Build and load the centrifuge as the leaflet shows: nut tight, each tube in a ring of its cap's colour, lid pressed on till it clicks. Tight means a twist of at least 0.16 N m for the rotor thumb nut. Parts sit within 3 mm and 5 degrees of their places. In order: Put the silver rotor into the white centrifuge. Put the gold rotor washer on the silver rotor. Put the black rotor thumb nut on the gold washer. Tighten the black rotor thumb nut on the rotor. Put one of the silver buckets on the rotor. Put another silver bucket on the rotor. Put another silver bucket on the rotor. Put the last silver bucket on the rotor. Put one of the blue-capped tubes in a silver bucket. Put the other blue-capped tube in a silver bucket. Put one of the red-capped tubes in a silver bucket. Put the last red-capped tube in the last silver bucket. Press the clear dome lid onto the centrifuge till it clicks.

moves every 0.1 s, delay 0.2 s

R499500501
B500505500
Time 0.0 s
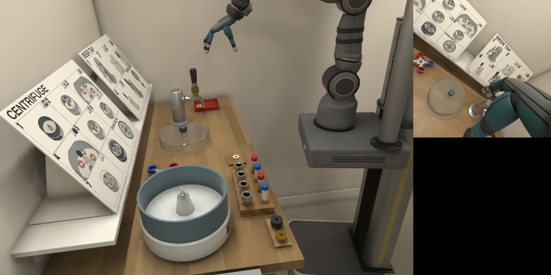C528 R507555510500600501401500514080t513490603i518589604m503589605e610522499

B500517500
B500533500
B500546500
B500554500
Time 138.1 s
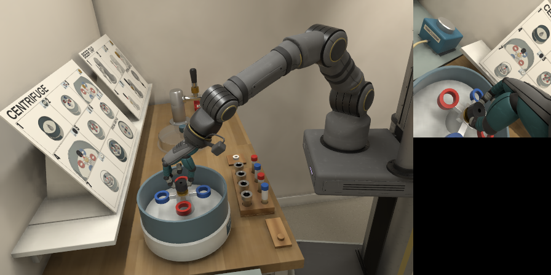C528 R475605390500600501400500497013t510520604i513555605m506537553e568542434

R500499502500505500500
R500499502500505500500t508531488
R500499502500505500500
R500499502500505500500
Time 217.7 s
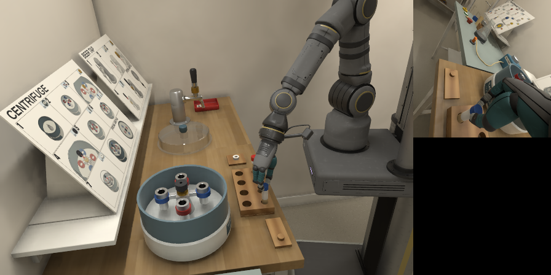C528 R528621402499600500435500424006t513525604i513552605m505537557e593524458

hold
R500495501m500501498
R500490501
R500484501
R500481501
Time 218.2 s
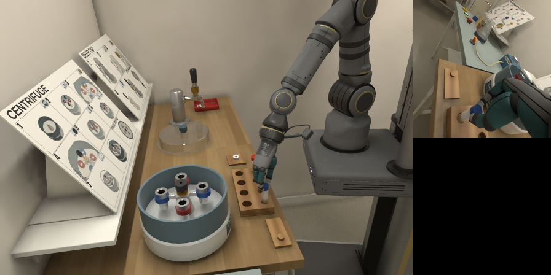C528 R528620402499600500435500424007t513525604i513552605m505537554e594523458

R499479501
R499476501
R498474501
R499471501
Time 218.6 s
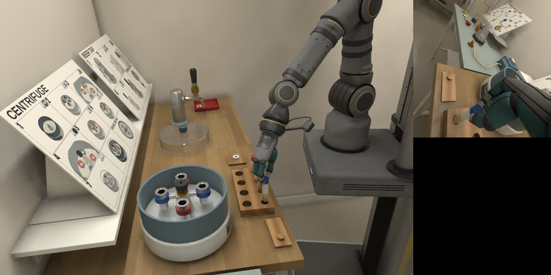C528 R528613402499600500435500424007t513525604i513552605m505538553e599523460

R498470501
R497469501
R491468501
R485467501
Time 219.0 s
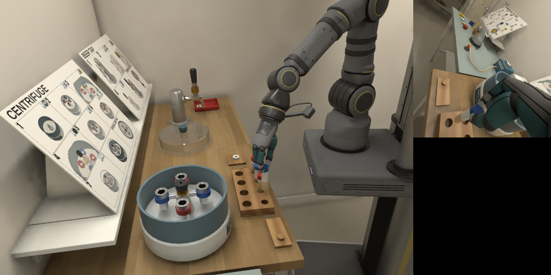C528 R528603402499600500435500424007t513525604i513552605m505538553e604523461

R477468501
R472471501
R469478501
R467486501
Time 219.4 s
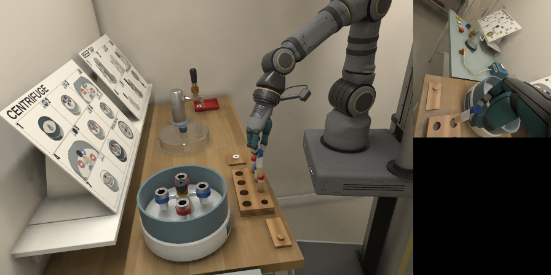C528 R522592402499600500435500424007t513525604i513552605m505538553e602523461

R464492501
R462496501
R460497501
R459498501
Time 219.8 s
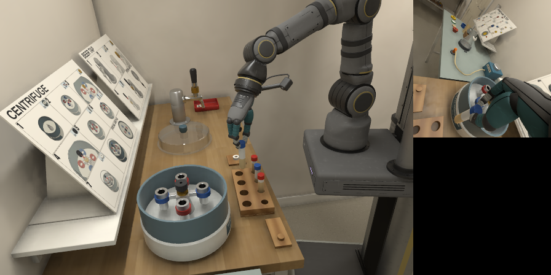C528 R510587403500600501435500424007t513525604i513552605m505538553e592524459

R458499501
R458500500
R459500500
R460500500
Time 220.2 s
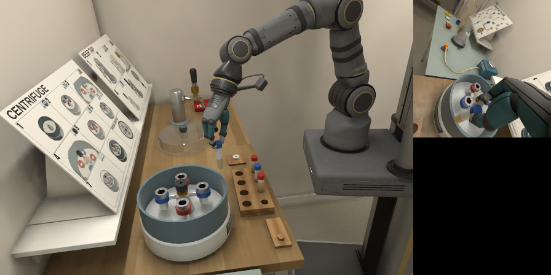C528 R496586403500600501435500424007t513525604i513552605m505538553e579528456

R461500500
R462500498
R465500497
R470500495
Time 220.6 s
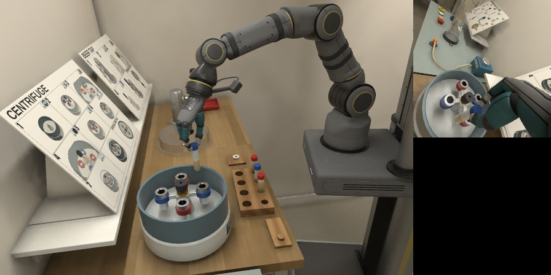C528 R482587402500600501435500424007t513525604i513552605m505538553e567534454

R475500492
R479500488
R482501484
R485501481
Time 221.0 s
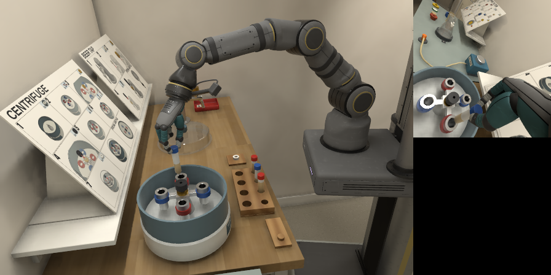C528 R471587400500600501435500424007t513525604i513552605m505538553e558543450

R488502480
R489501481
R491501483
R493501485
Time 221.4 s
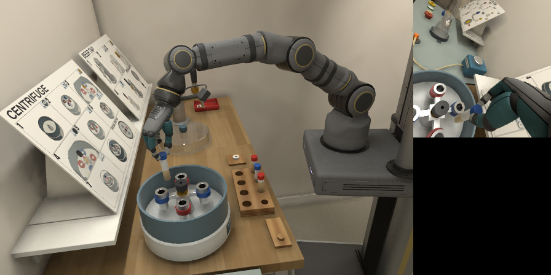C528 R466587393500600501435500424007t513525604i513552605m505538553e552552445

R497501490
R499500495
hold
hold
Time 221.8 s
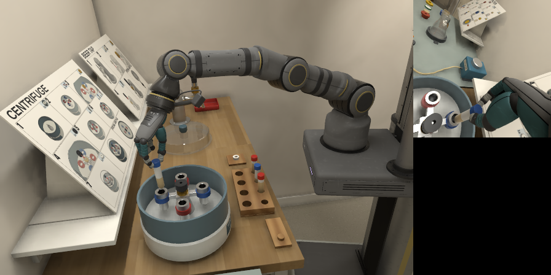C528 R464588388500600501435500424007t513525604i513552605m505538553e548560441

hold
hold
R500501502498500502500
R501503503497500503500
R502505503497500503500
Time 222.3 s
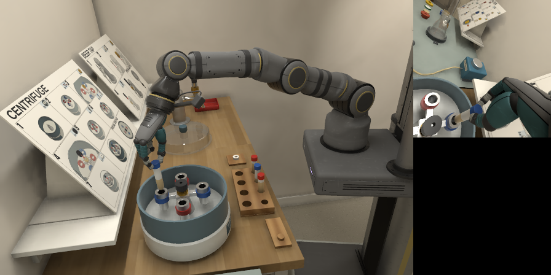C528 R464588388499600500435500424007t513525604i513552605m505538553e549559442

R502506502
R501507501
R501506502
R501506502
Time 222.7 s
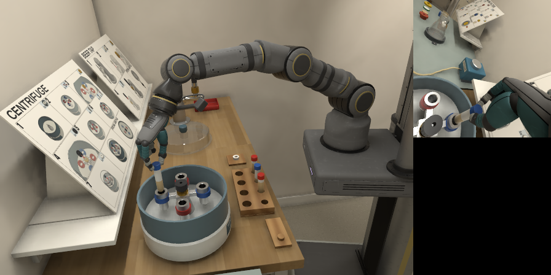C528 R464590388496600497435496424007t513525604i513552605m505538553e552553444

R500506502
R500506501
R500506501
R500506501
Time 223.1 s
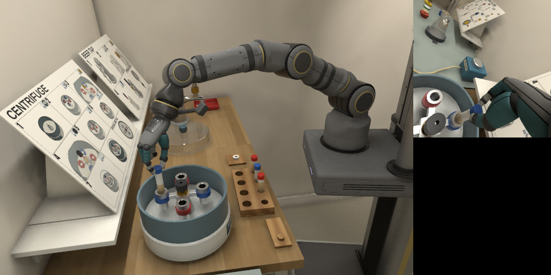C528 R464592388496600497435496424007t513525604i513552605m505538553e552552445

R500506501
R500506501
R500506501
R500506501
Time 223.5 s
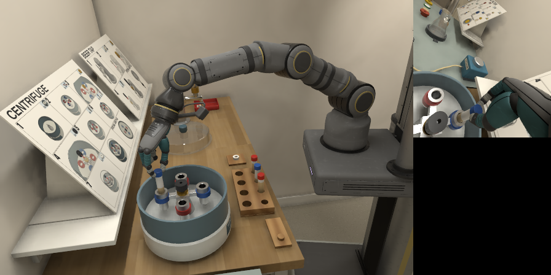C528 R464595388496600497435496424007t513525604i513552605m505538553e552552445

R500506501
R501506501
R501506501
R500506501
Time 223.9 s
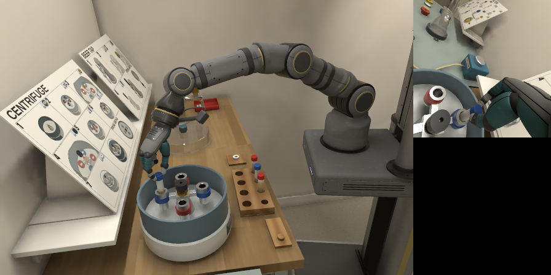C528 R464597388496600497435496424007t513525604i513552605m505538553e552552445

R500506501
R500507501
R500507501
R500506501
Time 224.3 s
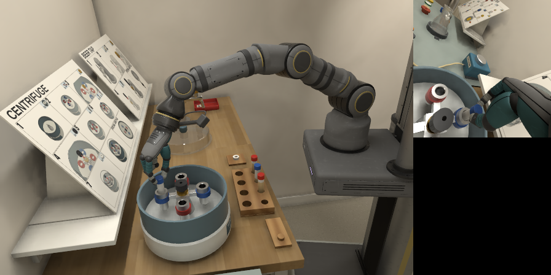C528 R464600388496600497435496424007t513525604i513552605m505538553e552552445

R500506501
R500506502
R500506502
R500499501
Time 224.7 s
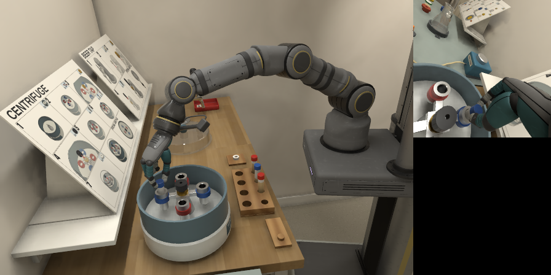C528 R464602388496600497435496424007t513525604i513552605m505538553e552552445

hold
hold
hold
hold
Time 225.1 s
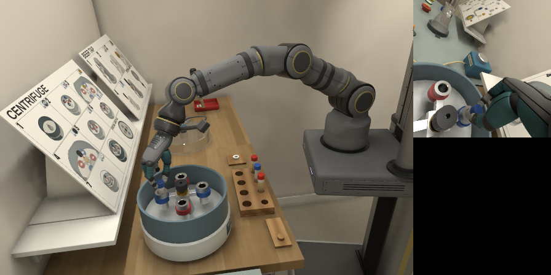C528 R464602388496600497435496424007t513525604i513552605m505538553e551552445

hold
Rt500509498i501492498
Rt500504499i500496499
Rt500499500i500500499
Ri500501500
Rt500498500i500502500
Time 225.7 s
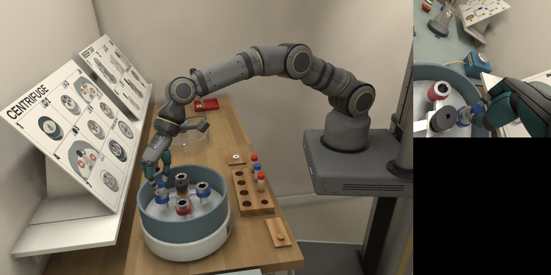C528 R464602388496600497435496424008t513524604i513553605m505538553e551552445

Rt500498500i500502500
Rt500496500i500504500
Rt500494500i500507500m500500502
Rm500499506
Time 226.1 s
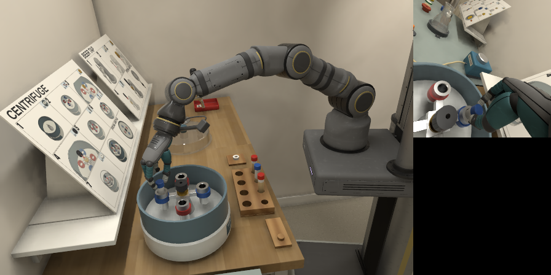C528 R464602388496600497435496424012t512522604i513555605m505538553e551552445

Ri500504500m500499507
Rm500499506
Rm500500504
hold
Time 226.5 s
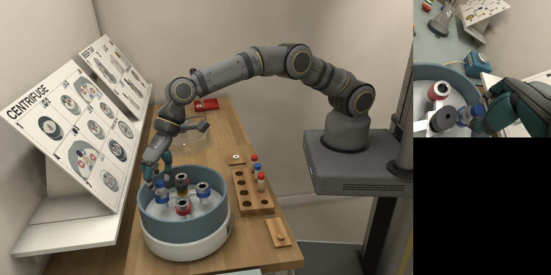C528 R464602388496600497435496424019t512517604i513561605m505536560e551552445

R501494501
R501488501
R500482501
R500480502
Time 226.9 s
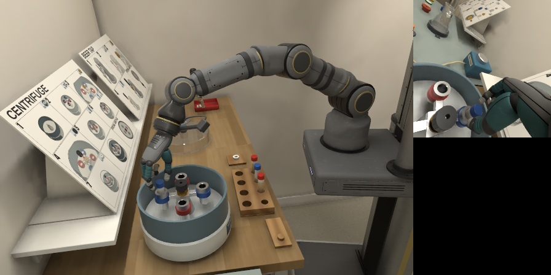C528 R464601388496600497435496424019t512517604i513562605m505536562e552552445

R500484502
R500490501
hold
hold
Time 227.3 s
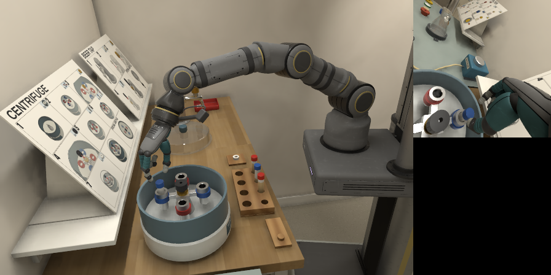C528 R464595389496600497435496424019t512517604i513562605m505536562e552552445

hold
R504499504
R508498506
R513497509
R516497511
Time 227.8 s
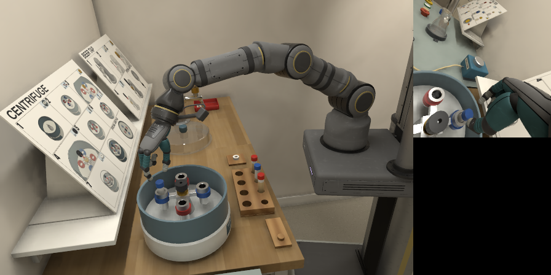C528 R465595389496600497435496424019t512517604i513562605m505536562e553550446

R519497513501500499500
R520496514
R522496514
R524497515
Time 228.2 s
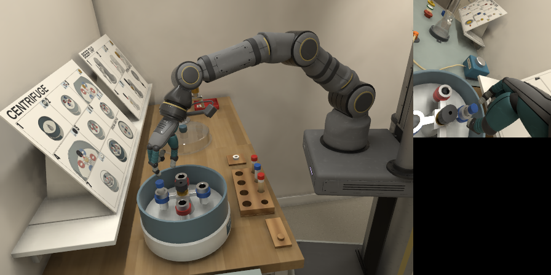C528 R470594392496600498435496424019t512517604i513562605m505536562e559542449

R526497517
R527497517
R527498518
R529498518501500499500
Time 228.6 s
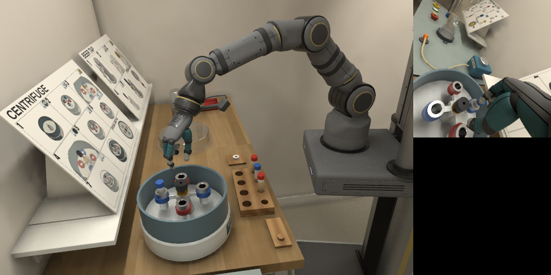C528 R479593397496600498435496424019t512517604i513562605m505536562e567535454

R529499519
R530498519
R530498519
R531498519500500498500
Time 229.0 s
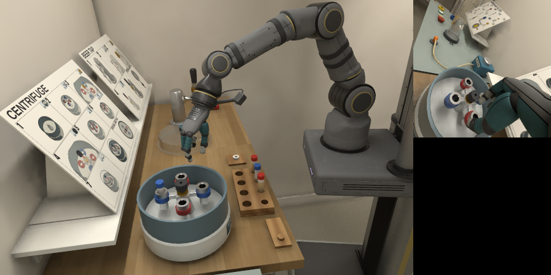C528 R489593403497600499435497424019t512517604i513562605m505536562e577529457

R531499520
R532500521501500498500
R533501521
R533502521
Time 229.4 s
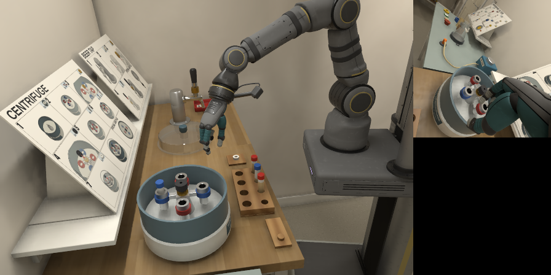C528 R500592410498600499435498424019t512517604i513562605m505536562e588525460

R534506521
R535509522
R534513522501500499500
R531514520
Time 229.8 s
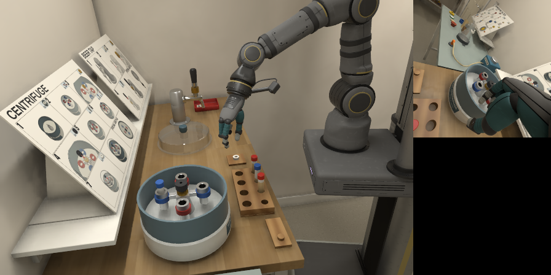C528 R512594417498600499435498424019t512517604i513562605m505536562e600523461

R526515517
R520516514
R513517510
R507517506
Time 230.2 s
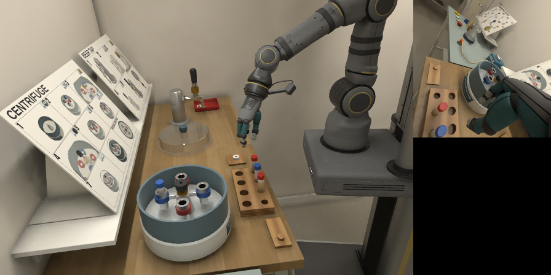C528 R523599423498600500435499424019t512517604i513562605m505536562e609523462

R504519504
R502521503
R501522503
R500522502
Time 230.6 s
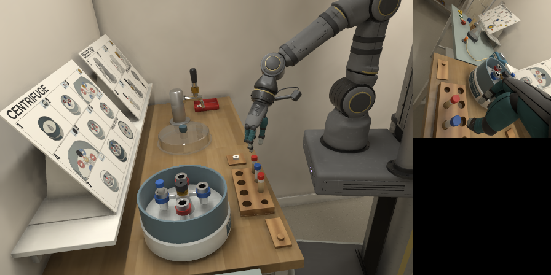C528 R526605425499600500435499424019t512517604i513562605m505536562e609523462

R500520501
R500517501
R500510501
R500505501
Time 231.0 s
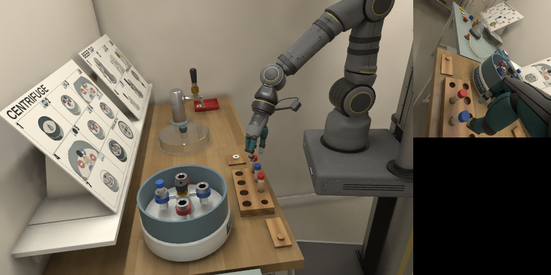C528 R526613426499600500435500424019t512517604i513562605m505536562e604523462

hold
hold
hold
R500501501
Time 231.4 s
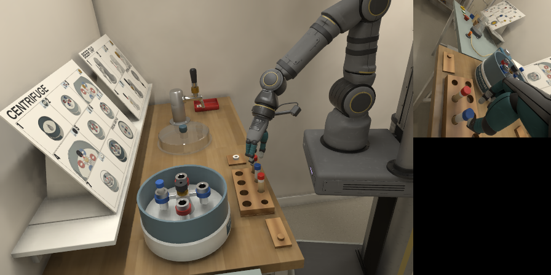C528 R526615426499600500435500424019t512517604i513562605m505536562e603523462

R500503501
R500505501
R500506501
R500506501
R500506501
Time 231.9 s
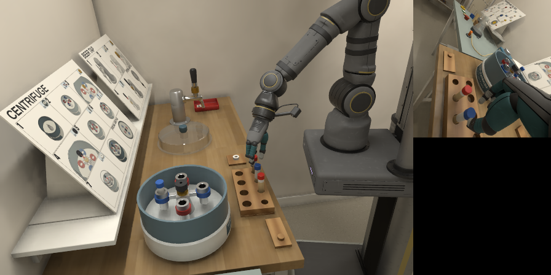C528 R527616426499600500435500424019t512517604i513562605m505536562e603523462

R500507501
R500507501
R500507500
R500506500
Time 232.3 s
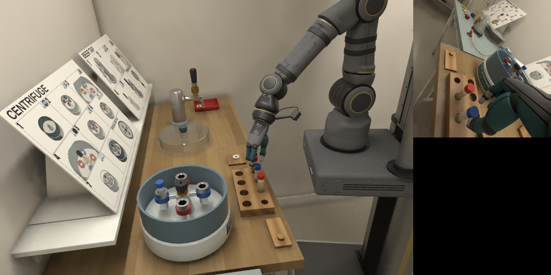C528 R527619426499600500435500424019t512517604i513562605m505536562e601523462

R500505501
R499503501
hold
hold
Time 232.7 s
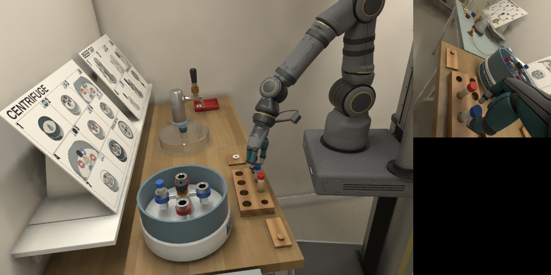C528 R527621426499600500435500424019t512517604i513562605m505536562e599523462

hold
Rt500504500i500496500
Rt500505500i500494500
Rt500505500
Rt500504500i500494500
Rt500504500i500494500
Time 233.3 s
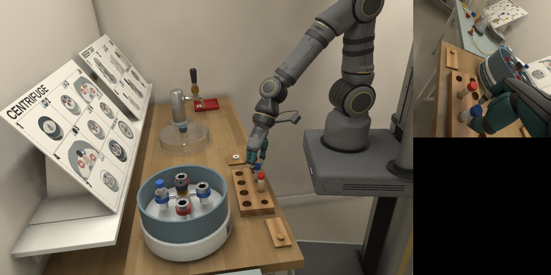C528 R527621426499600500435500424014t513521604i513558606m505536562e599523462

Rt500504500i500494500
Rt500504500i501494500
Ri501496498
Rt501507498i502492497m500500498
